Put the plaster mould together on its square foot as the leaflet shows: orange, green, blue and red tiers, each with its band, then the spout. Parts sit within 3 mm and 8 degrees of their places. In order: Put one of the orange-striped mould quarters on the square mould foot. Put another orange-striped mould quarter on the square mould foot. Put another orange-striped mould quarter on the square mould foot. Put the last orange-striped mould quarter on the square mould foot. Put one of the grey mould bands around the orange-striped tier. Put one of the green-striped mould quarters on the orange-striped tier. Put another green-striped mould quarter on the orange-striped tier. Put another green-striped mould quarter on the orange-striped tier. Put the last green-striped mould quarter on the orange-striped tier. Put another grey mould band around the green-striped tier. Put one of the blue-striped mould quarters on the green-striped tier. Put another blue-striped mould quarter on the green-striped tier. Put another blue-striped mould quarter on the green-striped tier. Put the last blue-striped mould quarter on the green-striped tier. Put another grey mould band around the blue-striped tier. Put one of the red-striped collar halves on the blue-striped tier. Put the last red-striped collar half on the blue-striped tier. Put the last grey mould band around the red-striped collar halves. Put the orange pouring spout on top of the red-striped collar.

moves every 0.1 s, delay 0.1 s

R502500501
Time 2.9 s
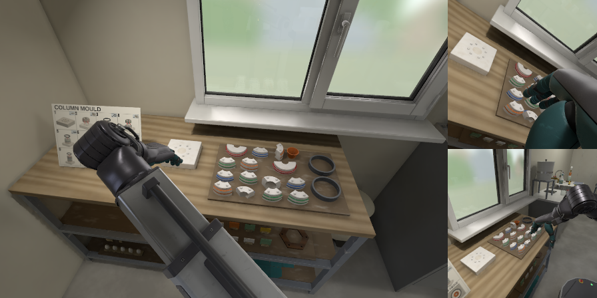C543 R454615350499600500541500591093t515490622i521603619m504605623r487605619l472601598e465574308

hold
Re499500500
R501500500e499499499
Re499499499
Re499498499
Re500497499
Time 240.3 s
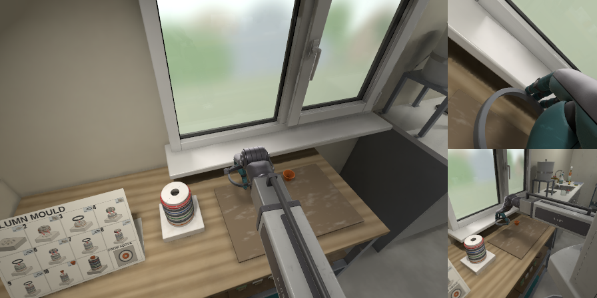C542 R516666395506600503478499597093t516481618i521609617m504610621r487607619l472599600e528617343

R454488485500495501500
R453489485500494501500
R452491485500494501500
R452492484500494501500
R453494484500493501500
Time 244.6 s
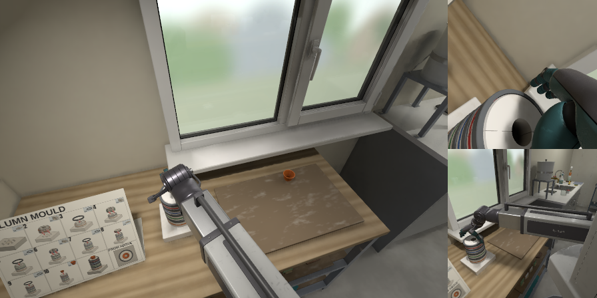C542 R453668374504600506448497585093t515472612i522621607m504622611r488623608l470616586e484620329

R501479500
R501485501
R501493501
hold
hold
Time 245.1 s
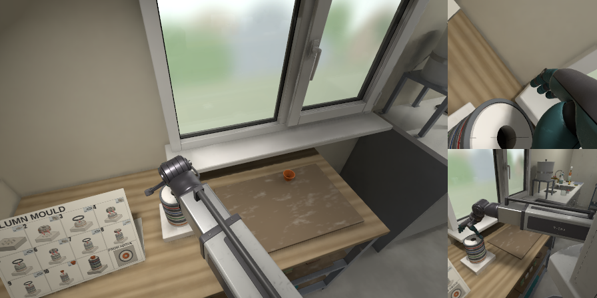C542 R453661374504600506448497585093t515472613i521620608m504622611r488623608l471617586e484613329

Rt500500501i499499501m500499501
Rt501503504i498496504m500489504r500492504l500499501
Rt501509507i496490507m500450504r499462509l500486511
Rt500514508i495486509m501431491r501427495l504449516
Rt500514505i496487506m502432473r503426474l509426496
Rt501508503i498492504m502461472r504450466l510435475
Rt502504501l508465469
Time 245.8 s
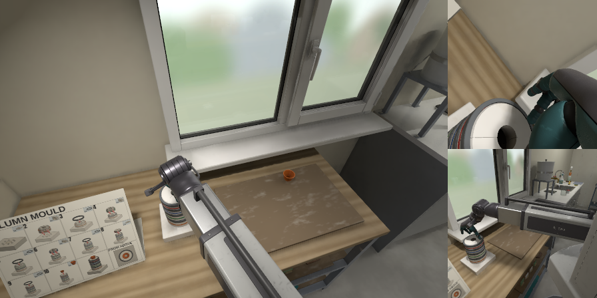C542 R453661374504600506448497585080t515485621i516607617m505554606r488553607l474568603e484613329

Rm501495492r501494490l503490486
Rt499501499l502497493
R509497504500503500500t498504499i500497501r501498494
R522494510500510500500t498507500i500494502
R535494515499515500500t499509500i500491502
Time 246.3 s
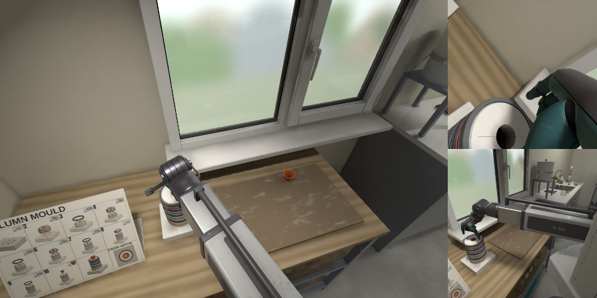C542 R454660375504600506450497586064t516491622i516603619m506536587r491533582l482533572e485612329

R544498519499516501500t500510500i500490502
R549502521500516501500t500504500i500501500
R551506522500515500500t500510501i500492502m500499498r500499497l501500498
R550508522500514500500t500505500i500495501m499500500r500500499l501500500
R550510522500513500500m500500501
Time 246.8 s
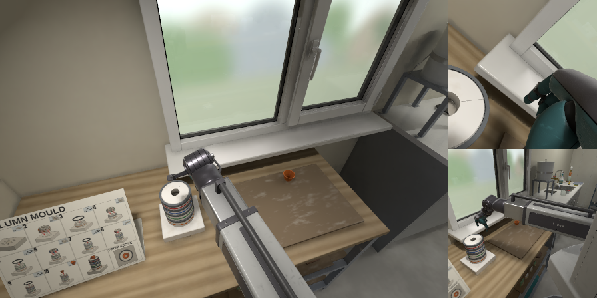C542 R478660385504600504477497597048t515503622i516594621m506536586r492532578l482532570e498612335

R551512522500512500500
R550514522500512500500
R550514522500512500500
R549515521500511500500
R549516521500511500500
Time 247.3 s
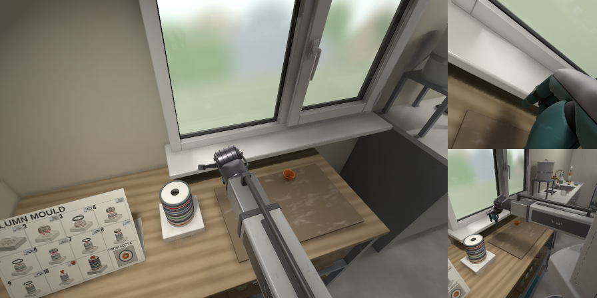C542 R507668398503600502502498600041t515506622i516589622m506536587r492532578l482532570e519619346

R549516521500511500500
R549517521500511500500
R549517521500511500500
R549518522500511500500
R548518521500511500500
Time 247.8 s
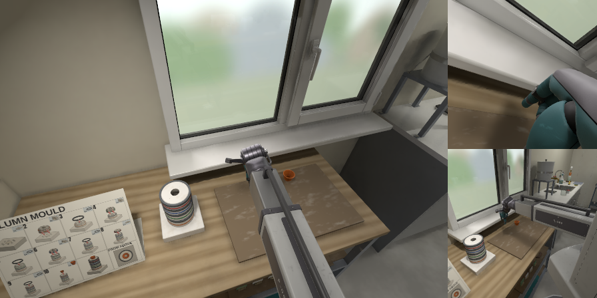C542 R531677409502600500521499598041t515506622i516589622m506536587r492532578l482532570e532625356

R548518521500511500500
R548519521501512500500
R548520521501513500500
R547520520500513500500
R547521520500514500500
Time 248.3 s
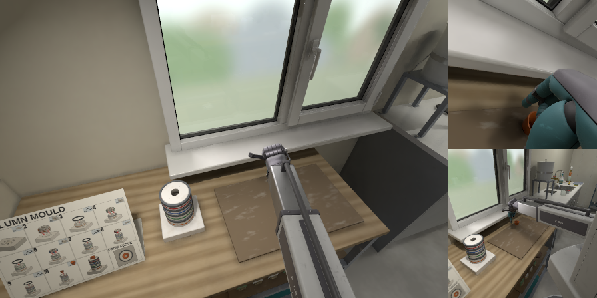C543 R558691422501600500544500590041t515506622i516589622m506536587r492532578l482532570e551639372

R546521520501515500500
R541520518501515500500
R533517514500514500500
R521511509500511500500
R510505504
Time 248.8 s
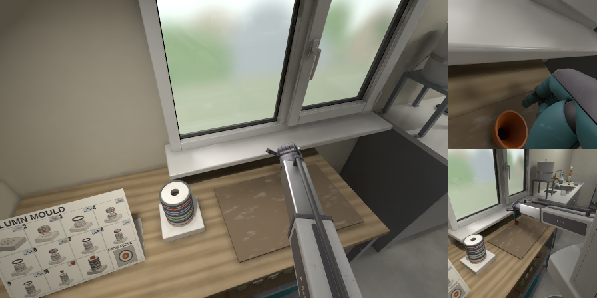C543 R579702431500600500566501575041t515506622i516589622m506536587r492532578l482532570e562648384

hold
hold
hold
hold
hold
R500500499
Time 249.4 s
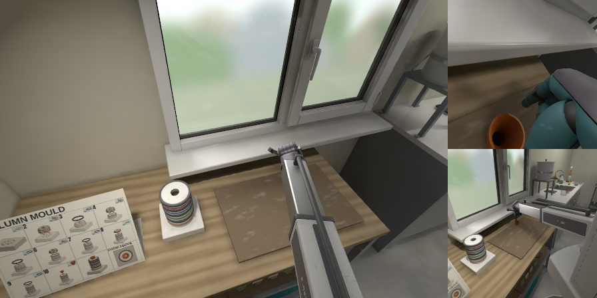C543 R580703432500600500568500573041t515506622i516589622m506536587r492532578l482532570e562648384

hold
hold
hold
R501508499
R501515499
R501516500
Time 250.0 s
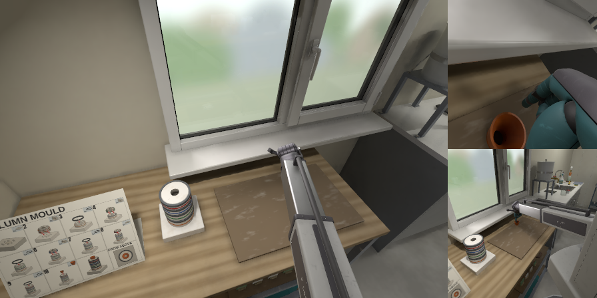C543 R580704431500600500568500573041t515506622i516589622m506536587r492532578l482532570e562649384

R501512500
R501507499
hold
hold
Rt500498500i500499500
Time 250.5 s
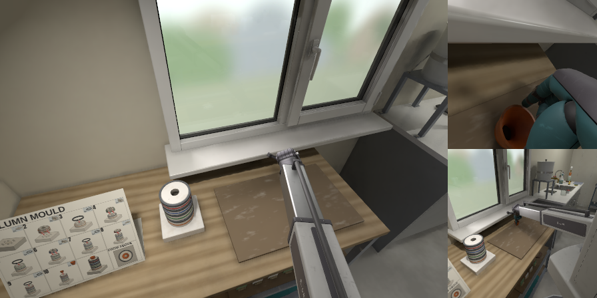C543 R580709431500600500568500573041t515506622i516588622m506536587r492532578l482532570e562654383

Rt500502500i500495501
Ri499495501
Rt499503500i499494500
Rt500503500
Ri500495500
Rt500502500i500494500
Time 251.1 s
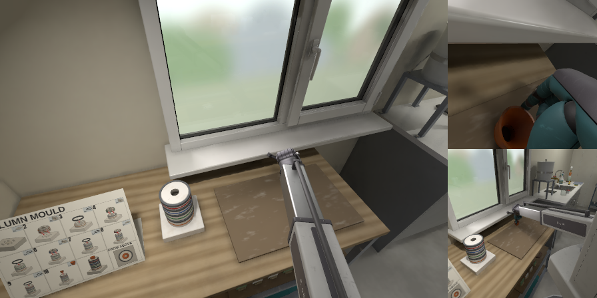C543 R580709431500600500568500573034t515510622i515581623m506536587r492532578l482532570e562654383

Rt500503500i500493500
Ri500499500
Rt500505499i500496500m500500499r500499499
Rt501509499i501491500m500499496r500499496l501500498
Rt501511499i502486499m500498496l501499496
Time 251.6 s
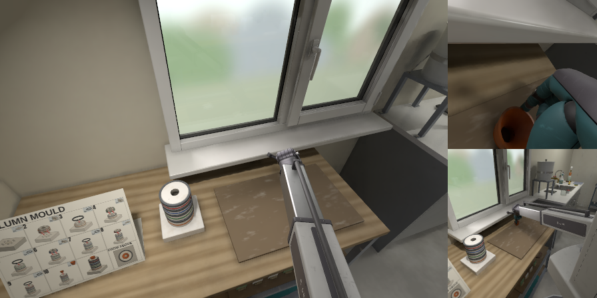C543 R580709431500600500568500573030t515512622i515578623m506536587r492532578l482532570e562654383

Rm500498496r500499496l502499496
Rt500512498m500498496r500499496l502499496
R501499500i500488499m500498496r500499496l502499496
R501498500m500499496r500499496l501499496
R501495500t501512498m500499496r500499496l501499496
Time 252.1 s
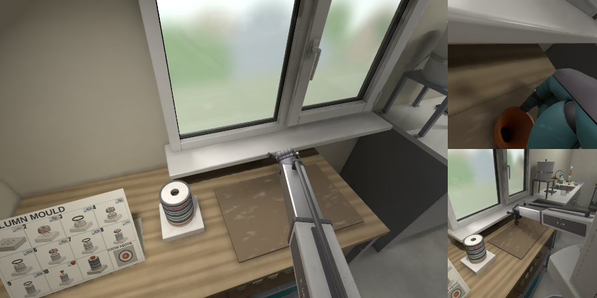C543 R580709431500600500568500573028t515513622i515577623m507533580r492530572l484530563e562654384

R501489500t501511499i501486499m500499496r500499496
R501484500m500499496r500499496l500500498
R501483500t501511498m500499496r500499496l500501499
R501484500
R501490500m500500497r500500496l500501499
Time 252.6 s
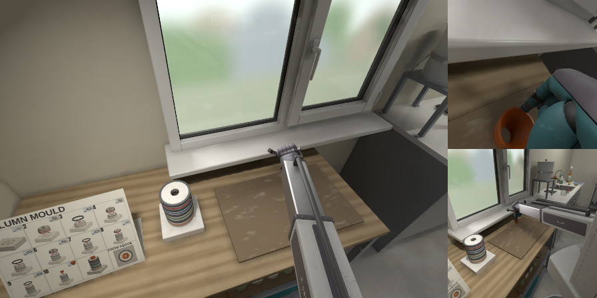C543 R580702431500600500568500573027t515512622i515577623m507532574r492528567l483530559e562649383

hold
hold
R488494494500493500500m500501498r499500497l501501499
R474487488500487500500
R464482483500485500500
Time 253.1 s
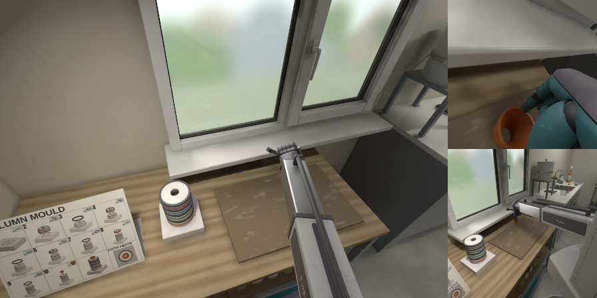C543 R575699429500600500563500578027t516512622i515577623m507532571r492529565l483531557e561645381

R458479481500484501500
R456477480500485501500
R455477481500486501500
R455477481500487501500
R456478480499488501500
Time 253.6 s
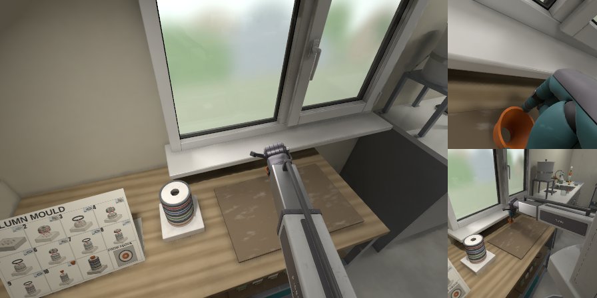C543 R549686418500600501537499593028t516512622i515577623m507533570r492529564l483531556e544634365

R455477480499489501500
R455478481499489501500
R455479481499489501500
R455479480500489501500t500511498l500500501
R455479480500489500500
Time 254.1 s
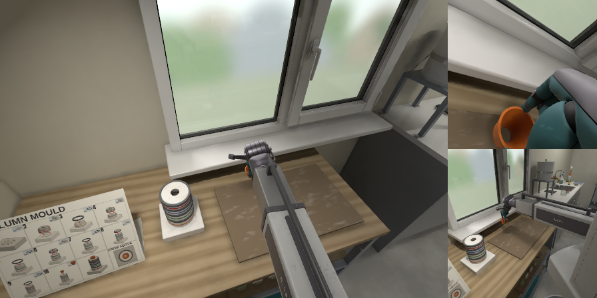C542 R526670406500600500516500599028t516512622i515577623m507533570r492529564l483531556e530620353

R454480480499489501500
R453480481499489501500
R454481481499489501500
R454482480499489501500
R454484480499489501500
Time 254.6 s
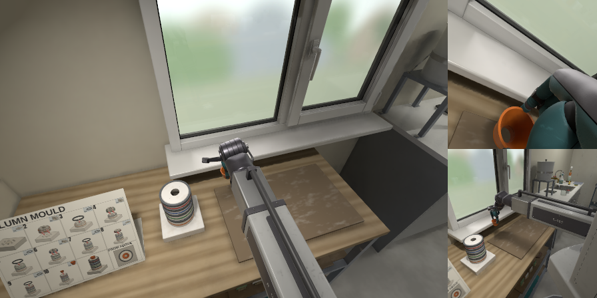C542 R502661396501600500498500600028t515512622i515577623m507533570r492528564l482531556e517613345

R452484480499488501500
R452486480499487501500
R452488479499487501500
R452491480500486501500
R452496480500484501500
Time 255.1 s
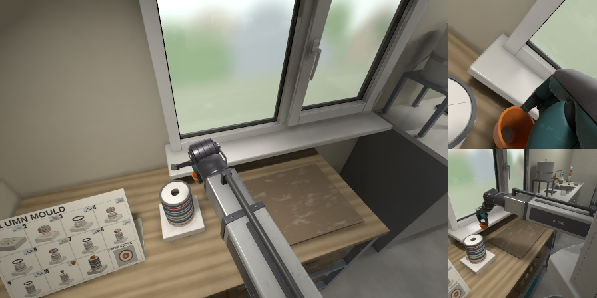C542 R472653383501600500471501596028t515512622i515577623m507533570r492528564l482531556e496605335

R454502481499483501500
R463508484499484501500
R474511489499487501500t499511498i502486499
R487508495499492501500
hold
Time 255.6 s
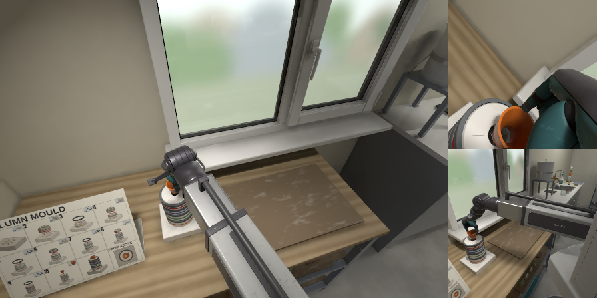C542 R454656375501600499448501585027t514513622i515577623m507533570r492528564l482531556e486608333

hold
hold
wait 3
Rt502511498
R502499501
hold
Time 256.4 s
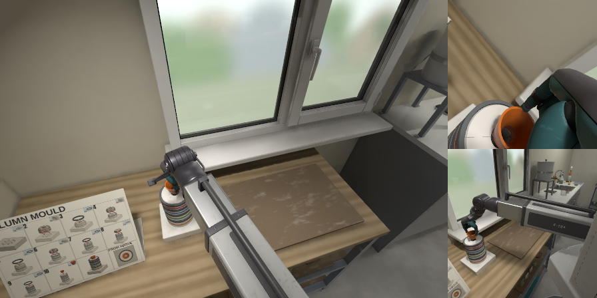C542 R454656375500600499448501585027t514513622i515577623m507533570r492528564l482531556e487608333

hold
R501504501
R501509502501500499500
R501509502
R501507501
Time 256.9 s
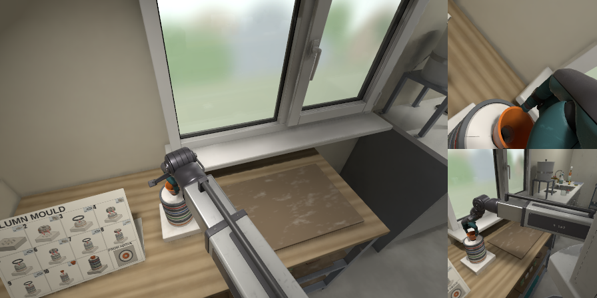C542 R454658375501600499448501585028t515512622i515577623m507533570r492528564l482531556e486610333

R501506500
R501506500t501509499i501490499
Rt500503500i500497500r500500499
Rt500499500i500501500r500500501l500500501
Rr499500500l499500500
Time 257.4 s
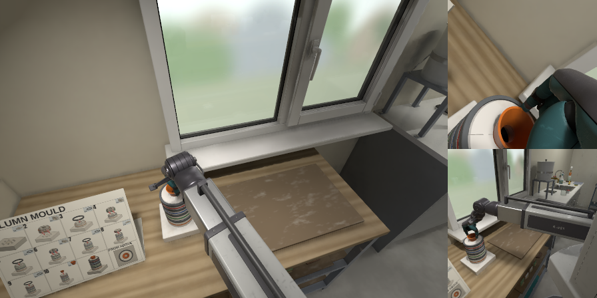C542 R454662375501600499448501585028t515512622i516578623m507533570r492528564l482531556e486613333

Rt500499500r500500499l500500499
Rt500499500i500501500r500500499l501500500
Rt500497500i500503500l501500500
Rt500493499i500508499m500500505r500500503l501500504
Rt500494499i500508499m500501510l500500508
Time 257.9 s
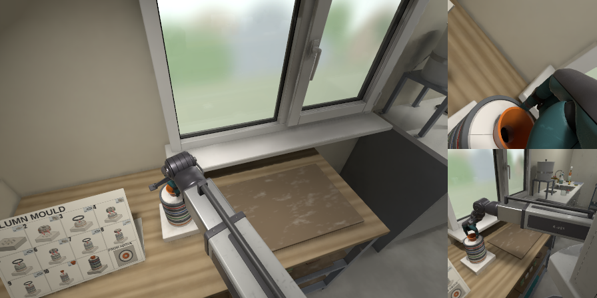C542 R454662375501600499448501585033t515509623i515581623m507533570r492528564l482531556e486613333

Rt500497499i500506499m500502511r500501509l501499508
Ri500503500m500503510r500501506l500501506
Rt500501500i500502500m499503507r500501504
Rr500501503l500501502
Rm500501503r500501503l500501502
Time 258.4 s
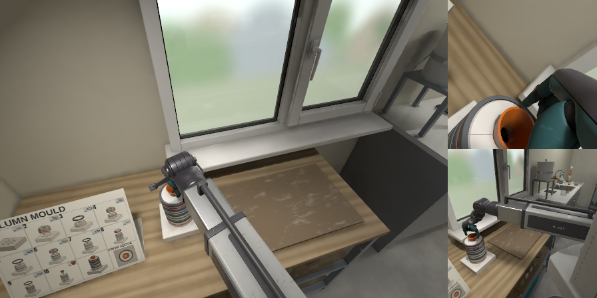C542 R454662375501600499448501585043t515505622i515589622m506536585r492530573l482531565e486613333

Rr500501503l500501502
Rm500500501r499501503l500501505
hold
hold
R502486501
R504472501
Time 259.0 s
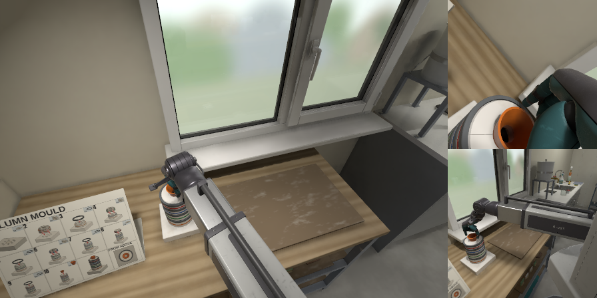C542 R454661375501600499448501585043t515505622i515590622m506536587r491531578l482532570e486613333

R513466501
R525469501
R539480501
R550492501
R555496502
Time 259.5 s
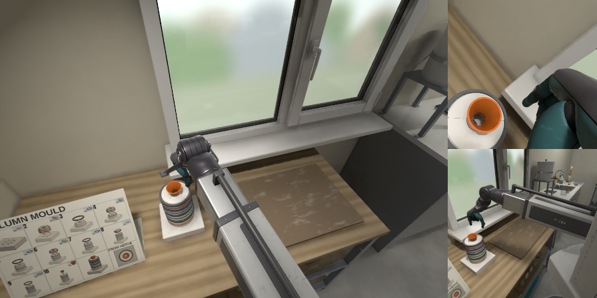C542 R467646376501600500448501585043t515505622i515590622m506536587r491531578l482532570e495601333

R555497502
R554498501499500500500
R551498501
R542498502
R530498502
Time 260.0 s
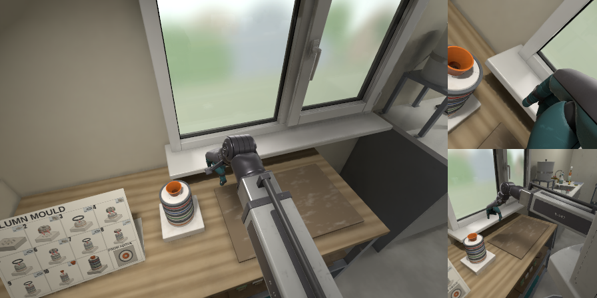C542 R496645376500600499448501585043t515505622i515590622m506536587r491531578l482532570e520600331

R516499501
hold
hold
hold
hold
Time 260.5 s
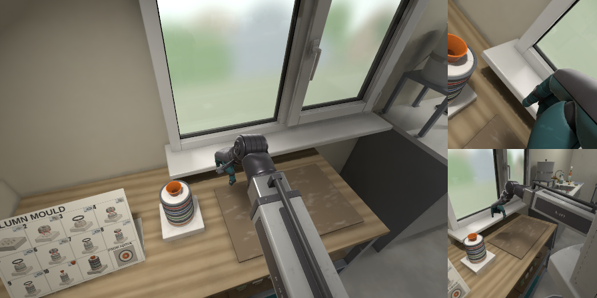C542 R502645377501600499448501585043t515505622i515590622m506536587r491531578l482532570e526599331

hold
hold
hold
hold
hold
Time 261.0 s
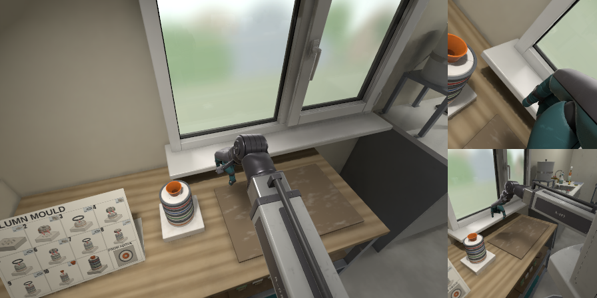C542 R502645377501600499448501585043t515505622i515590622m506536587r491531578l482532570e526599331

hold
hold
hold
hold
hold
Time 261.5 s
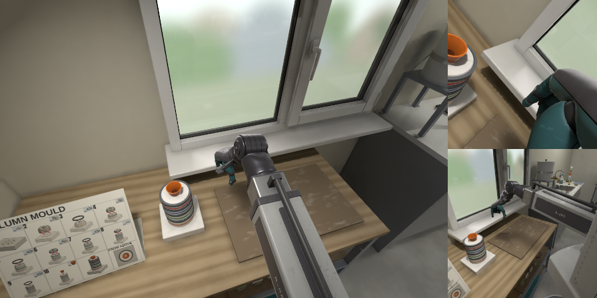C542 R502645377501600499448501585043t515505622i515590622m506536587r491531578l482532570e526599331

done
